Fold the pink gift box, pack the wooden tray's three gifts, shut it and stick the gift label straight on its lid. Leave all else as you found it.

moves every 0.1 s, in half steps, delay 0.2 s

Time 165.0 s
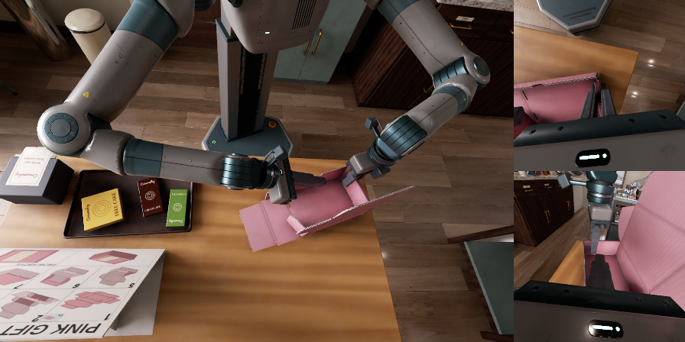C564 R558645314590541514516499401000e414609320 L590666324500600500593500536009e651603382

R404506520499484510500
R407512517499484510500
R409528508499486507500
R417546499497486506500
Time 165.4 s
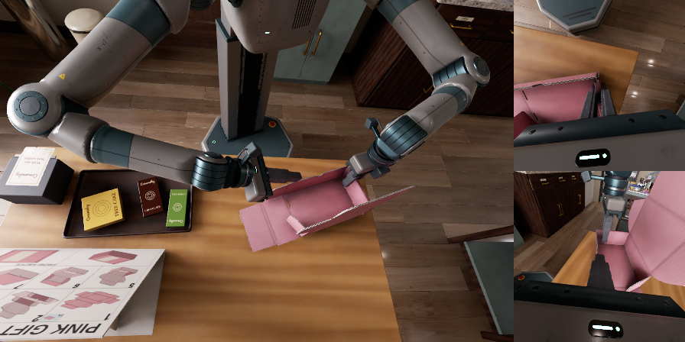C564 R541646318586547522525500403000e402604326 L590666324500600500593500536009e651603382

R439566493
R467576490
R487560493
hold
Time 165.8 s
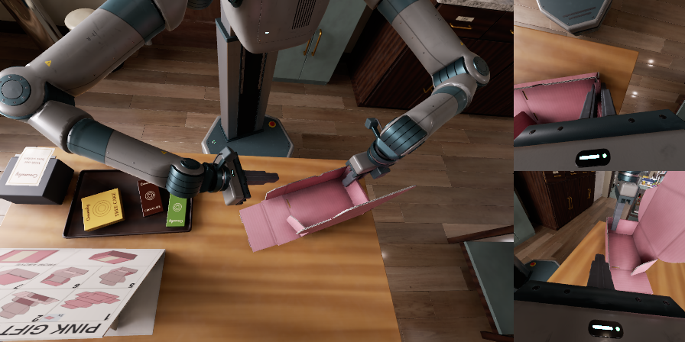C564 R527653318582550528532499405000e395602332 L590666324500600500593500536009e651603382

hold
hold
hold
hold
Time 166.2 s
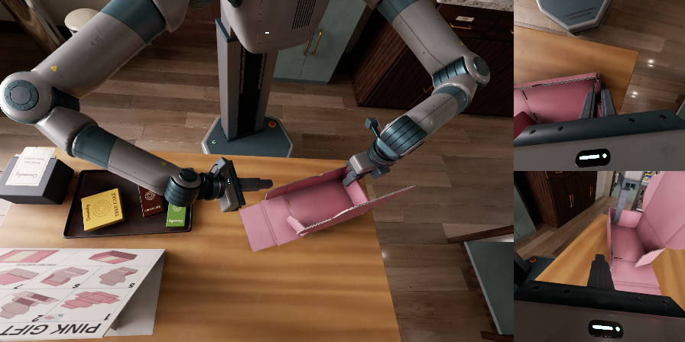C564 R525660317582550528533499406000e396605333 L590666324500600500593500536009e651603382

R506498486501498501500
R510498473501496501500
R513498462500496500500e530510476
R514500460
R520500463
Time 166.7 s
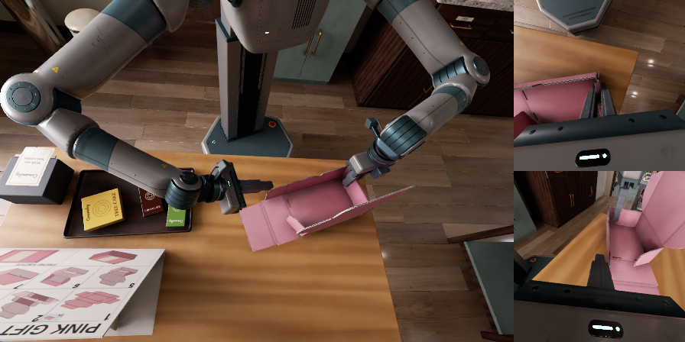C564 R526661315581550530534500406000e397606332 L590666324500600500593500536009e651603382

R525498466
R533496470
R537496475
R542496480
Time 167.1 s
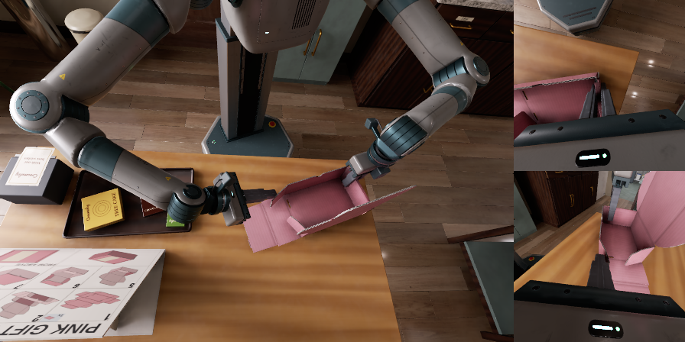C564 R528661308581550531535500406000e402608329 L590666324500600500593500536009e651603382

R547498484
R549498490
R551498494
R548498503
